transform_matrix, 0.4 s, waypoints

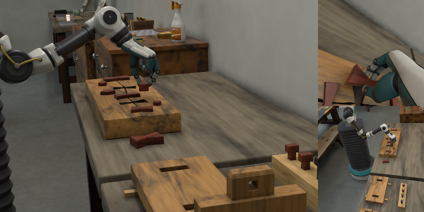R 543 -360 124, 0 -1 -100, 86 -51 0, 16, tips 16 29 124, 24 61 126, 6 60 125, -10 43 56, -22 42 51. Base. Camera -192 -1797 443, 46 85 -24, 87 -49 -5
matrix: 0.505 0.863 -0.001 0.543 0.863 -0.505 -0.005 -0.360 -0.005 0.002 -1.000 0.124; gripper: 0.016; thumb: 0.016 0.029 0.124; index: 0.024 0.061 0.126; middle: 0.006 0.060 0.125; ring: -0.010 0.043 0.056; little: -0.022 0.042 0.051
base: 0.000 0.000 0.000

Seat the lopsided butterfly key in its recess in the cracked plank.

matrix: 0.505 0.863 0.000 0.542 0.863 -0.505 -0.004 -0.361 -0.003 0.002 -1.000 0.124; gripper: 0.002; thumb: 0.017 0.038 0.122; index: 0.023 0.056 0.124; middle: 0.006 0.056 0.123; ring: -0.010 0.042 0.056; little: -0.021 0.041 0.051
base: 0.006 0.028 -0.031
